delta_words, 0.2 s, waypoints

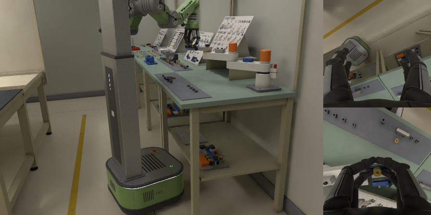R 181 178 1868, -7 100 -6, -62 0 78, 0, tips 18 -9 143, 18 3 141, -18 17 146, -18 -17 146. L -391 204 2209, 0 100 0, 27 0 96, 126, tips 18 74 147, 18 -74 147, -18 -74 147, -18 74 147. Base. Camera 1196, -1 30 95, 100 4 0

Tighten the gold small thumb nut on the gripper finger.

R left 3 up 1 away 8 cw 28t500506497i500493497m500478490r500521491 L right 0 tipaway 0 B500500500
